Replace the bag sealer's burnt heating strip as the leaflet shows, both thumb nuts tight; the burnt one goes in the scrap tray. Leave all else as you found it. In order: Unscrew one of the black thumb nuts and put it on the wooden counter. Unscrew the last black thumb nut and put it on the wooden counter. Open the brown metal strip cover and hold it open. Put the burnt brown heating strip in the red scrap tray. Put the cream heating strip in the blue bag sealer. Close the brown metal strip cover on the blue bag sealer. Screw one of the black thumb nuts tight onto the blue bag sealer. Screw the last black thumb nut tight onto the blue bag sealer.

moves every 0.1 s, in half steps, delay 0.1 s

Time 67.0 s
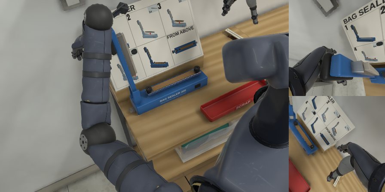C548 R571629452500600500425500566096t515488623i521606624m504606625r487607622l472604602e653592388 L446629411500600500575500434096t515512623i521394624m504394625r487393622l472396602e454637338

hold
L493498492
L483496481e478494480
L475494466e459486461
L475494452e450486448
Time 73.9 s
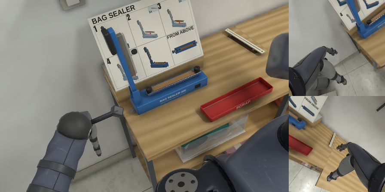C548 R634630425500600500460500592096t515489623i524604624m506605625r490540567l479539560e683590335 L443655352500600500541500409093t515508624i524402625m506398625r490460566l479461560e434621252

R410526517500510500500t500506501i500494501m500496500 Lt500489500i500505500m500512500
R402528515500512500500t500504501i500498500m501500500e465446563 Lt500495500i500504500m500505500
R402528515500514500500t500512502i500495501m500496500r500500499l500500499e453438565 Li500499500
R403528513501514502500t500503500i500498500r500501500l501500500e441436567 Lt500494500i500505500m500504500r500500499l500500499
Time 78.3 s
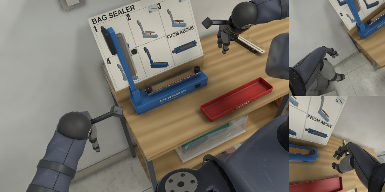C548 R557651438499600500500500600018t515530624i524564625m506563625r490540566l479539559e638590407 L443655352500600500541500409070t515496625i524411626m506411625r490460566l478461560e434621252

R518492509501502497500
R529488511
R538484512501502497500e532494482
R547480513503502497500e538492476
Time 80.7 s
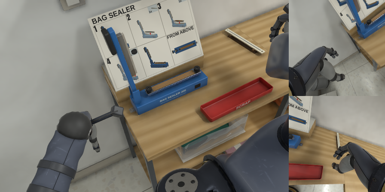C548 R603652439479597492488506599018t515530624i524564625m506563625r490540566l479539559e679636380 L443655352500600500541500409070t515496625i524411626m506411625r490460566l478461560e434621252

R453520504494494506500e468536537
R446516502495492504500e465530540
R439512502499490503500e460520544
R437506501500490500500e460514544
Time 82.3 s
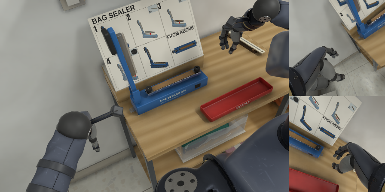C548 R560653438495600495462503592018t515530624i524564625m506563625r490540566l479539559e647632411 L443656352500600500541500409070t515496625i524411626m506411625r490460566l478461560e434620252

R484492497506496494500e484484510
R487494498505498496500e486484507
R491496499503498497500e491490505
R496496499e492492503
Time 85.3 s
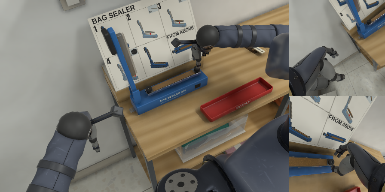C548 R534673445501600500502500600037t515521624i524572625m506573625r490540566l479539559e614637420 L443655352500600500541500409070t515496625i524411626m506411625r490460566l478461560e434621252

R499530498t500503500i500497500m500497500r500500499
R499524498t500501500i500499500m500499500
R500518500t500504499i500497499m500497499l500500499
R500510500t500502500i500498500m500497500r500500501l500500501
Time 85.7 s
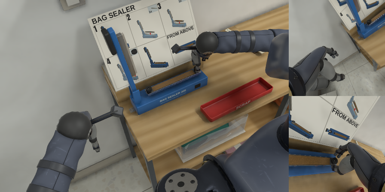C548 R534679445501600500502500600031t515524624i524570625m506571625r490540566l479539559e614640419 L443655352500600500541500409070t515496625i524411626m506411625r490460566l478461560e434621252

Rm500498500r500501500l499500500
R500500500t500505500i500497500m500497500r500501498l500500499
Rt500503500i500496500m500496500r499500500l501500500
Ri500496500m500496500r500499501l501500500
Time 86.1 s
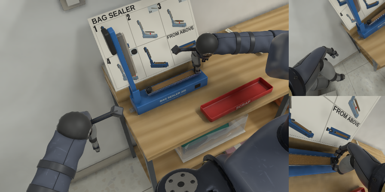C548 R534679445501600500502500600025t515527624i524567625m506567625r490541565l478539559e614640419 L443655352500600500541500409070t515496625i524411626m506411625r490460566l478461560e434621252

Rt500501500i499500500m500501500r500499501
Rt500505499i500499499m500499499r500500498l500500499
Rt500510498i499497499m500497499r500500497l500500497
Ri500497499r500500497
R503500501500486500500t501510497i500496499m500496499r500500497
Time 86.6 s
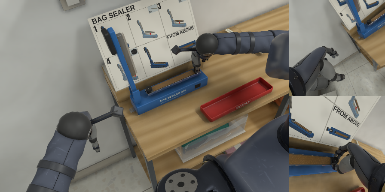C548 R534679444501600500502500600021t515529624i523564625m506565625r490540563l479539557e614640419 L443655352500600500541500409070t515496625i524411626m506411625r490460566l478461560e434621252

R503500501500460500500t501510497i500496499r500500497l501501498
R503500501500432500500r500500497l501501498
R503500501498408501500m500496499r500500497l501501498e579490489
R503500503499398503500t499510498r500501497l500500498
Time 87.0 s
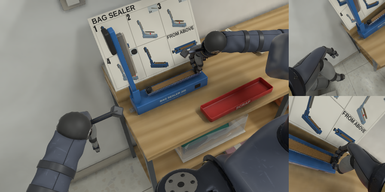C548 R534679444501600499456501590019t517530624i524564624m506564624r490540560l479540555e626639418 L443655352500600500541500409070t515496625i524411626m506411625r490460566l478461560e434621252

R501500502501402502500l500500498e559486488
R501500502501406502500
R501500502501410502500i499496499r500501498l500501498
R501502504499414503500
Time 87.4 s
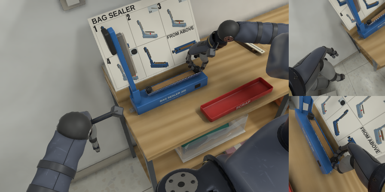C548 R534679445501600500412501547019t517530624i524564625m506564625r490541558l479540553e633637416 L443655352500600500541500409070t515496625i524411626m506411625r490460566l478461560e434621252

R501502504498414501500
R501502504500410500500t497509497r499501499l500501499
R501502502500410500500t498506498i500497499m500497499
R501502502498420501500t499502500i500499500m500499500r500501500
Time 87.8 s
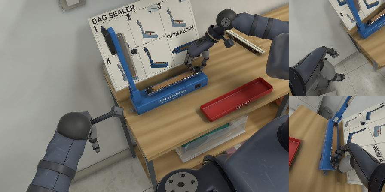C548 R534679445501600501403501476019t517531624i524565625m506564625r490542556l478542551e626640418 L443655352500600500541500409070t515496625i524411626m506411625r490460566l478461560e434621252

R501502502498442501500t500499500i500501500m500501500r501499501l500499501e452498508
R501502502500492500500t500498500i500502500m500502500
R502502499500542500500t500496500i500503500m500504500
R502500499500574500500i500503500
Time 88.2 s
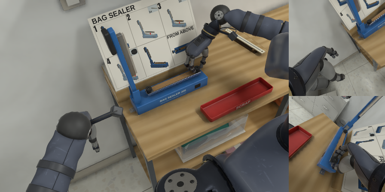C548 R534680445501600500406501467024t517528624i524567625m506566625r491541557l478541552e625640418 L443656352500600500541500409070t515496625i524411626m506411625r490460566l478461560e434621252

R502500499500586500500
R499498498501588502500t500498500m500501500e545480490
R499500496501586502500t499498500m500501500r499500503l500500502e530488494
R499500496498586501500m500501500r499499504l501499505e507520495
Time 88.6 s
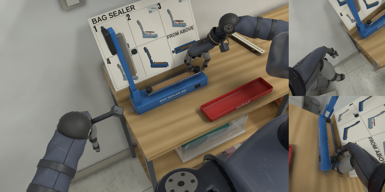C548 R535680445501600501405500531029t517525624i524569625m506569625r491541558l478541552e634637416 L443655352500600500541500409070t515496625i524411626m506411625r490460566l478461560e434620252

R497500499498594501500t498499500r499501505e480554497
R498498501500602500500i500501500r500500507l501499506
R500500500500608500500t499505499i500499500m500498499r500500504l500499503
R498498501502608499500t500503500i500498500m500497500r500499503l500499502
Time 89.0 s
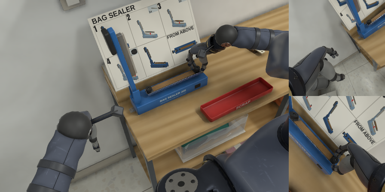C548 R535680445500600499451500587029t515525624i524569625m506569625r490541565l479539559e627645417 L443655352500600500541500409070t515496625i524411626m506411625r490460566l478461560e434620252

R498498501501592497500t500504500i500496500m500496500l500500501
R498500501499570498500t500503501m500497501
R500500500499540498500t500498500i500497500m500497500
Rt501502499i500501500m500500499
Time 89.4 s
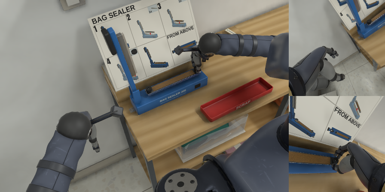C548 R534679445499600500501500600023t515527625i524565625m506565625r490540566l478539560e614646418 L443655352500600500541500409070t515496625i524411626m506411625r490460566l478461560e434621252

Rt501506498i499499500m500499499r500500499l500500498
Rt501513497i499496499m500496498r500500497l501500497
Ri499495499m500495499
R500500500500496500500r500500497l501501497
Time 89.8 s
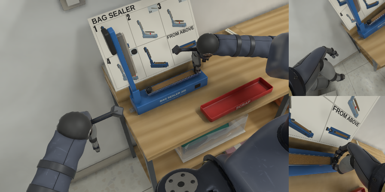C548 R534679444500600500502500600020t515529624i523564625m506564624r490540564l479539558e614646418 L443655352500600500541500409070t515496625i524411626m506411625r490460566l478461560e434621252

R501500502500474500500r500500497
R501500502500446500500l501500498
R501502502500420500500r500500497l500500498
R503502501500400500500l500500498e579488489
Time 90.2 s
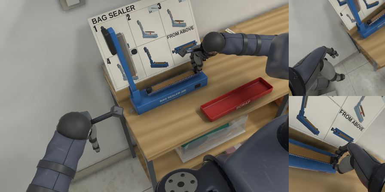C548 R534679445501600500466500594019t515529624i523564625m506563624r490540561l479540555e623646417 L443655352500600500541500409070t515496625i524411626m506411625r490460566l478461560e434620252

R503502501498396501500
R503502501498400501500r500501498l500501498e548482492
R501502502501404502500
R501502502501408502500
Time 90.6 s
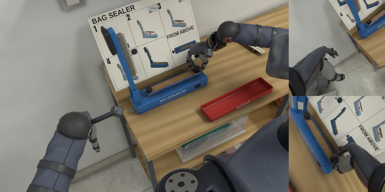C548 R534679445501600500411501545019t516530624i523565625m506563624r490540558l478541552e633642415 L443655352500600500541500409070t515496625i524411626m506411625r490460566l478461560e434620252

R501502502498408501500r500501498l500501499
R501502502498406501500
R500502500498406501500t499507498m500497499r500501499
R500502500498416501500t500502500i500499500m500499500r500500501
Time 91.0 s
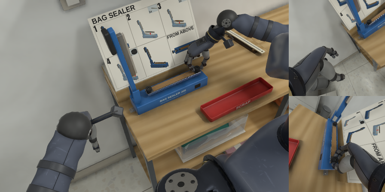C548 R534679445501600500403501478019t516531624i523565625m506564625r490541556l478542551e626644417 L443655352500600500541500409070t515496625i524411626m506411625r490460566l478461560e434621252

R500502500498436501500t500499500i500501500m500501500r500499501l500499501
R500502500500488500500t500498500i500502500m500502500
R502502499500540500500t500497500i500504500m500503500e537496496
R504500499500574500500m500503500
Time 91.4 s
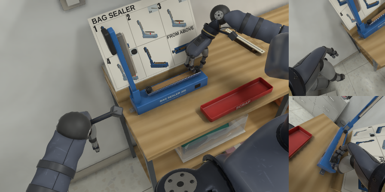C548 R534680445500600500406500466024t517528624i523567625m506566625r490540557l478541552e623644417 L443656352500600500541500409070t515496625i524411626m506411625r490460566l478461560e434621252

R502498499500588500500t500498500i500502500
R499498496500592500500i500499500
R499500496501592502500t500498500i500499500m500501500r500500501l501500501e524516490
R499500496501594502500t499498500m500502500r500499503l500500503e496550489
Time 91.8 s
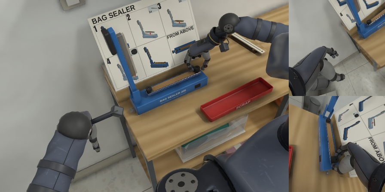C548 R535679445501600500405501532027t516526624i523568625m506568625r490540558l478541552e633644415 L443655352500600500541500409070t515496625i524411626m506411625r490460566l478461560e434620252

R499500498500602500500i500501500r500501505l500499503e473550495
R498498501500610500500t499501500i501500500m500500501r500500507l501498506
R498498501500612500500t500506499i500498500m500497500r500501504l501499504
R498500501499604498500t499504500i500496500m500496500r500500504l501499504
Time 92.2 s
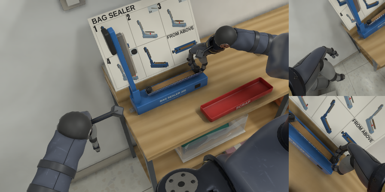C548 R535679444499600499457500590027t516526624i524568625m506569625r490540564l479539558e624651415 L443655352500600500541500409070t515496625i524411626m506411625r490460566l478461560e434621252

R498500501501586497500t499503500i500496500m500495500
R498500501501550497500t500499500i500501500m499500500l500500501
R500502500499496498500t501504499i500500499m500499499r500500499l500501499
R503502501499448498500t502508498i499498499m500498498r500500497l500500497
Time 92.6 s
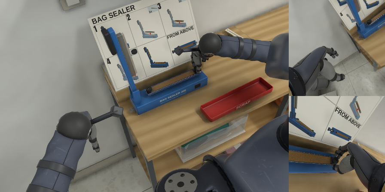C548 R534679444500600500490500599024t515528624i524566625m506566625r490540566l479539559e615653416 L443656352500600500541500409070t515496625i524411626m506411625r490460566l478461560e434621252

R504500501499414498500t501507499m500498499l501500497
R504500501499396498500t500507499m500498500r500500497l501500497
R503500501500392500500t499507499i500498500m500498500r500500497l501501497e567482491
R503500503498394501500t498507498i500497499m500497499
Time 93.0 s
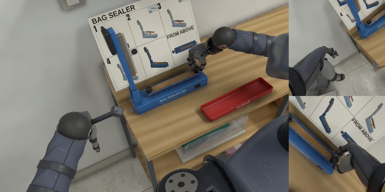C548 R534679444501600500427501569020t517530624i523565625m506565625r491540562l479539556e629650414 L443655352500600500541500409070t515496625i524411626m506411625r490460566l478461560e434621252

R501502504498400501500t498508498i500495499m500495499r499500497l500500498e521482499
R501502504499402503500t498508498r499500497l500500498
R501500504499402503500l500500498
R501500504498400501500t498507498
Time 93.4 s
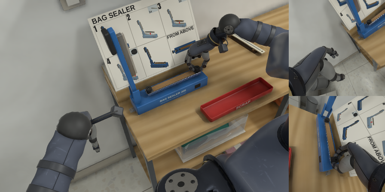C548 R535679445501600501401501511019t517531624i524565625m506564625r490540559l479540553e631648415 L443655352500600500541500409070t515496625i524411626m506411625r490460566l478461560e434620252

R499502503498410501500t499503499i500498499m500498499
R499500503498426501500t500499500i500501500m500500499r500500501l500500501
R500500500500470500500t500498500i500502500m500502500
R502502499500524500500t500497500i500503500m500503500
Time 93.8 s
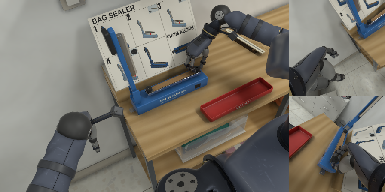C548 R534679445500600500411500454021t517530624i524566625m506565624r490540559l479540553e619647417 L443655352500600500541500409070t515496625i524411626m506411625r490460566l478461560e434620252

R502500499500566500500i500503500m500503500
R501500497500588500500
R499500498501596502500m500501500
R499500496499596503500t499498500m500502500r500500502l501499502e527524486
